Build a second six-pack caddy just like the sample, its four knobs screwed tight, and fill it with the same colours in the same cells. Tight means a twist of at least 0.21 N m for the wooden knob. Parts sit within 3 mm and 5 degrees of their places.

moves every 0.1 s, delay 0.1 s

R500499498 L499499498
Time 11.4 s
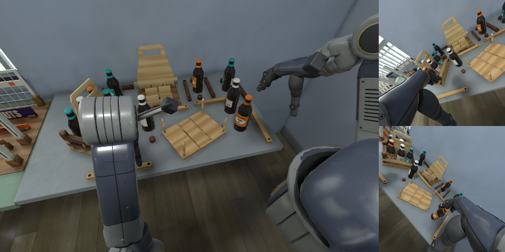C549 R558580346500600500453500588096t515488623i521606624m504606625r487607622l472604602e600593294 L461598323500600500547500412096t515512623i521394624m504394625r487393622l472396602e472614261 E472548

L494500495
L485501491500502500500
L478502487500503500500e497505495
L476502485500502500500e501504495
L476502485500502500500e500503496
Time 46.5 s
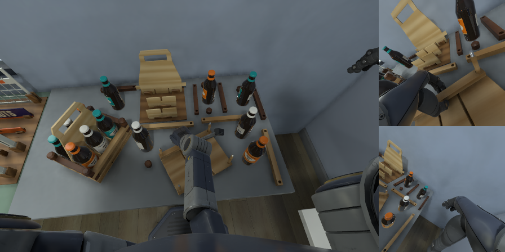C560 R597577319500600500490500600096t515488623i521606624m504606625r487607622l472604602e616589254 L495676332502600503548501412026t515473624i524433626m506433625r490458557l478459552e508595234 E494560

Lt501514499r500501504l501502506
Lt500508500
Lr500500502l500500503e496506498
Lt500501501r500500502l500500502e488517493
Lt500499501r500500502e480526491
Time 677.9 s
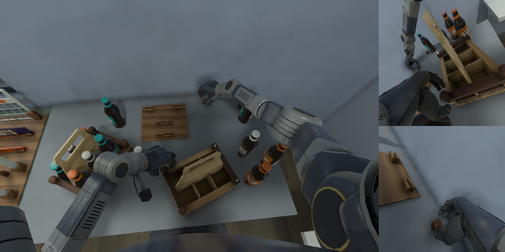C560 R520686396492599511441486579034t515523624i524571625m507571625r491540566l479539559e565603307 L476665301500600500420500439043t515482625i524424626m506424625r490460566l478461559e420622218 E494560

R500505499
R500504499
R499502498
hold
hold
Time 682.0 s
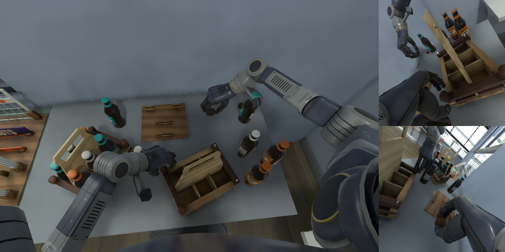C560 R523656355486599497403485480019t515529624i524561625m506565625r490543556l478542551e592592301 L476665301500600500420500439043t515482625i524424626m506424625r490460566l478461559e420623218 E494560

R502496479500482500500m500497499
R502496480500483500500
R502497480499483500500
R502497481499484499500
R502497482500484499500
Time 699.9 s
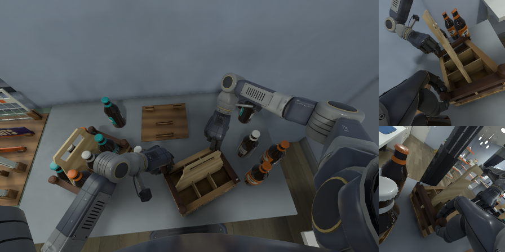C560 R526665326494599486459485410018t514530624i523560625m507565625r490543556l478542551e584594306 L476665301500600500420500439020t515472625i525437626m505437625r490457556l478458551e420622218 E494560

Rt503513496
R501498498
Lt501487496i498510497
R500500499 Lt501485496i498511497m500506498
R500501499 Lt500489497i498509497m500504498
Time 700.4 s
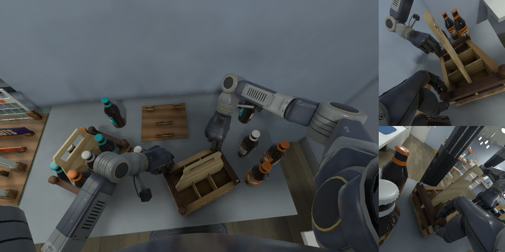C560 R527665325495599486459485410018t515530624i523560625m507565625r490543556l478542551e585594305 L476665301500600500420500439020t515472624i525437626m506437625r490457556l478458551e420622218 E494560

R500501499t502511498i499495499m499491497
R500502499t502512497 Lt501488497m500505498
R500502498t502513496i499494498m499490496 Lt501486496i497511497m500506498
R499500498m500490496 Lt501485496m500507498
R498500497 Lt501484495i497512496
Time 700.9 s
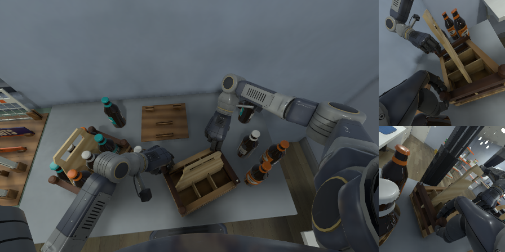C560 R526665325495599486459485410018t515530624i523560625m506565625r490543556l478542551e584594305 L476665301500600500420500439020t515471624i525437626m506437625r490457556l478458551e420622218 E494560

Lt501489497i498510497m500505498
R498498498t502513497i499496499m500492497 Lm500504498
R498498498t502515496i499495498
R499499498t501512497i499496499m500493497 Li499509497
R500500498t501514496i499495498m499492496
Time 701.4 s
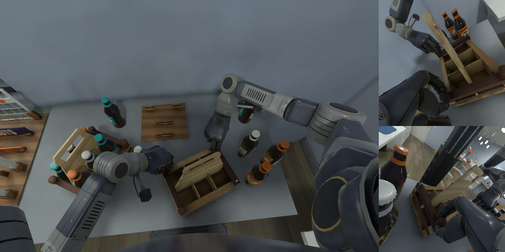C560 R526665324495599486459485410018t515529624i523560625m507564625r490543556l478542551e585594305 L476665301500600500420500439020t514472624i525438626m505437625r490457556l478458551e420622218 E494560

R500501499m499491496
R500502499
Rt501513497m500492497
R499502498t501514497m500491497
hold
R500501499t501514496
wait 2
R500500499
R498499499
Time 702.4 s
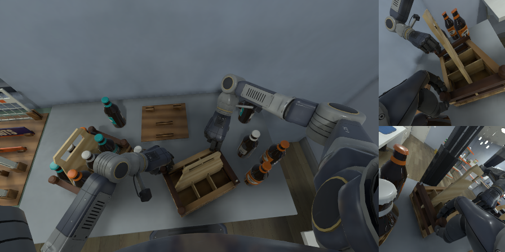C560 R526665325494599486459485410018t515529624i523560625m506564625r490543556l478542551e584594305 L476665301500600500420500439020t514473624i525438626m505437625r490457556l478458551e420622218 E494560

R497499499
Rt501513497i500496499m500492497
R498498499t500514496i499495499m500491496 Lt503485496i498509497
Lt503483496i497510497m500504499
R500499499 Lt503481495m500505499
R500500499 Lm500505498
R500501499 Lt503482495i498511496
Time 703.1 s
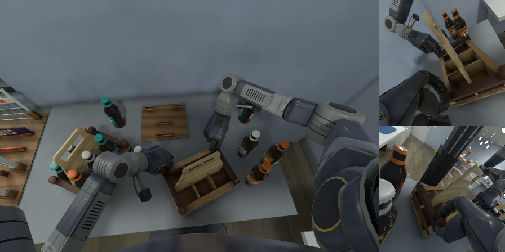C560 R526665325495599486459485410018t515529624i523560625m507564625r490543556l478542551e584594305 L476665301500600500420500439020t514472625i524438626m505438625r490457556l478458551e420622218 E494560

Rt499510498i500497499m500494497
R500502499t500511497m500493497
Rt500513497i500496499m499492497
R500503499t500514496i499495498
R500502499
Rm500491496
R500501499
R501501499
R501501499501499499500
hold
R499501499
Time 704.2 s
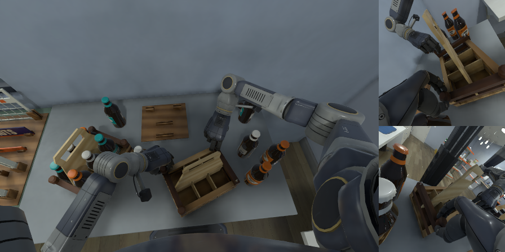C560 R526665325495599487459486410018t515530624i523560625m506565625r490543556l478542551e584594305 L476665301500600500420500439020t514472625i524438626m505438625r490457556l478458551e420622218 E494560

R498500500 Lt503487497i498509497m500502499
R499499500 Lm500503499
Lt503484496i498510497
R500501499 Lt503482495m500505498
Li498511496
R500501499
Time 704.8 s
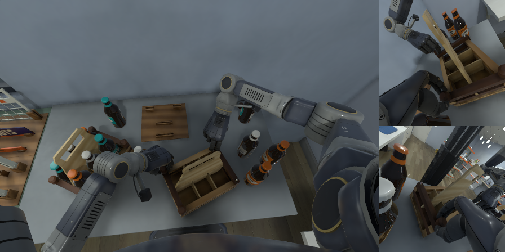C560 R526665325496599487460486409018t516530624i523560625m506565624r490543556l478542551e584594306 L476665301500600500420500439020t514473625i524438626m505438625r490457556l478458551e420622218 E494560

R500502499 Lt503482495
Lt503487497i498509497m501502499
R499500500t499514496m500491497
hold
R500500500 Lt503485496m500504499
R501501499 Lt503483495i498510496m500505498
Lt503481495i498511496
R500502499 Lt502487497i499509497m500503499
R500501500
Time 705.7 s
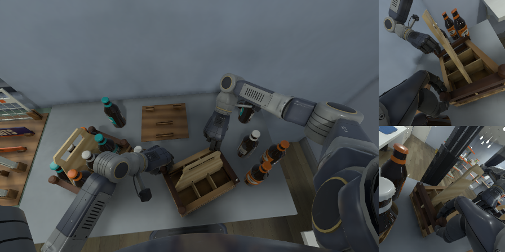C560 R526666325495599487460486410018t515530624i523560625m507565625r490543556l478542551e584594306 L476665301500600500420500439020t515473625i524438625m506437625r490457556l478458551e420622218 E494560

R500500501
R500500500
R501500499
R501501498
hold
R500502498
R500502499
R501501499
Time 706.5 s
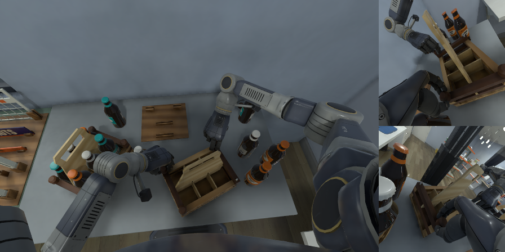C560 R526665326495599487460486410018t515530624i523560625m507565625r490543556l478542551e583594306 L476665301500600500420500439020t515473625i525438625m506437625r490457556l478458551e420622218 E494560

hold
hold
R501501499500507500500
R501501499500515500500
R500501499500517500500
R500501499500517500500
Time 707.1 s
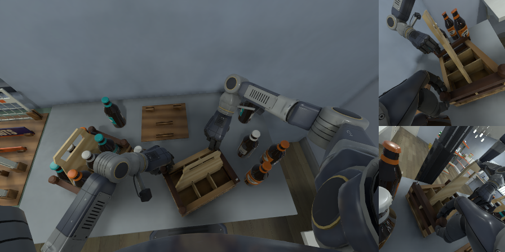C560 R526665326493599488445486418018t514530624i523560625m507565625r490543556l478542551e587597301 L476665301500600500420500439020t515473625i525438625m506437625r490457556l478458551e420622218 E494560

R500501499500518500500e514505484
R500501499501518500500
R500501499501517500500
R500501499500517500500
R500501499500518500500
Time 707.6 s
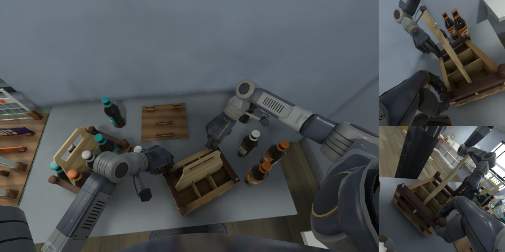C560 R525666325490599491422487439018t514530624i523560625m507566625r490543556l478542551e594600292 L476665301500600500420500439020t515473625i525438626m506437625r490457556l478458551e420623218 E494560

R500501499500518500500
R500501499500518500500e510506480
R500501499500517500500t502513496m499489496e509505480
R500501499500517500500e508506479
R500501499500518500500e507506478
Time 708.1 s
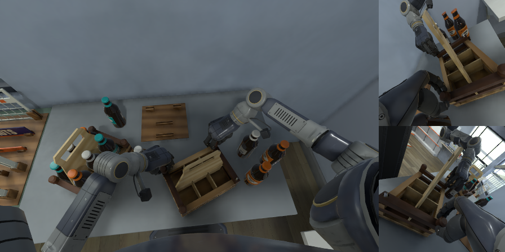C560 R525666325488599494408486464018t514530624i523560625m507565625r490543556l478542551e599603283 L476665301500600500420500439020t515473625i525438626m506437625r490457556l478458551e420623218 E494560

R500501499500518500500
R500501499500517500500
R500500499500517500500
R500500499500518500500
R500500500500518500500
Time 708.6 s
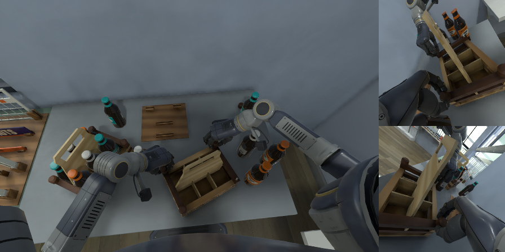C560 R525665325486599499401486499018t514530624i523560625m507565625r490543556l478542551e602607268 L476665301500600500420500439020t515473625i525438626m506437625r490457556l478458551e420623218 E494560

R500500499500517500500
R500501499501517500500e502502481
R500501499500517499500e502501482
R501500499500517499500e500503482 Lt503488497m500504498
R500500499500517500500
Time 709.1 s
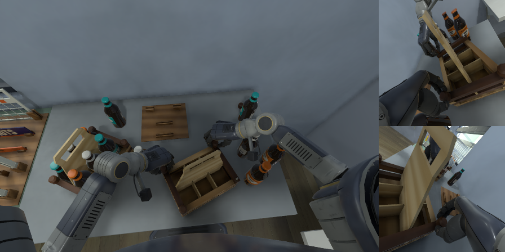C560 R524666325487599503406487531018t515530624i523560625m507565625r490543556l478542551e602609257 L476665301500600500420500439020t515472625i525437626m506437625r490457556l478458551e421623218 E494560

R500501499500517500500t502513497
R500501499500517500500 Lt503486496i497510497m500505498
R500501499500517500500 Lt503488497m500504498
R500500499500516500500e493506483
R500500499500510500500e497502491 Li498510497
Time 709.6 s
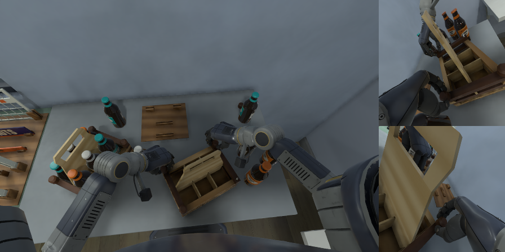C560 R524665325488599507420487559018t515530624i523560625m507565625r490543556l478542551e599612247 L476665301500600500420500440020t515472625i524437626m506437625r490457556l478458551e421623218 E494560

Lt502487497i498511497m500506498
Rt501512496i499496499m499490496 Lt502488497i498510497m500505498
Rt502514496i499495499
Rt501510497i500496499m499492497
Rt500503499i500498499m500497499
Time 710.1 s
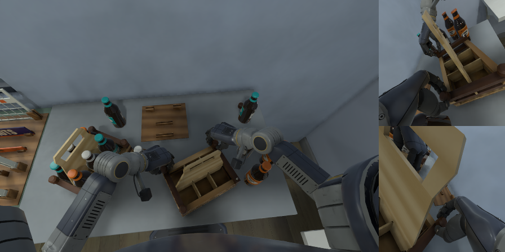C560 R524666325489599507422487561018t516530624i524561625m506565625r490543556l478542551e599612247 L476665301500600500420500440020t515472625i524437626m506437625r490457556l478458551e421623218 E494560

Rt500499500i500501500m501501500
Rt500498500i499502500m501502500
Rt500497500i500503500m500503500
Rt499495500i500504500m500504500
Rt499490501i500511500m500507500r500499502l500500503
Rt499489501i500509500m500504500r500498506l500499503
Rt499489501r500499504l501498506
